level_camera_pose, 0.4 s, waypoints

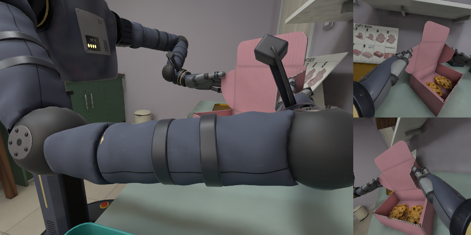R 177 92 360, -20 36 91, 91 -29 31, 31, tips 55 104 75, 25 146 92, 4 153 102, -18 145 98, -40 124 85. L 123 95 595, 27 62 -74, -94 34 -5, 30, tips 56 -103 74, 26 -144 97, 5 -153 102, -18 -144 98, -39 -121 88. Base. Camera 1011, 0 27 96, 100 -1 0
R544523340480536591591471531031t500500500i500500500m500500500r500500500l500500500 L531524399527562426406534495030t500500500i500500500m500500500r500500500l500500500 B500500500

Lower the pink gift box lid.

R541523341481537591590470532028t495502501i504497503l500501499 L528524397524562425406534498032t499499500i502495490l499498497
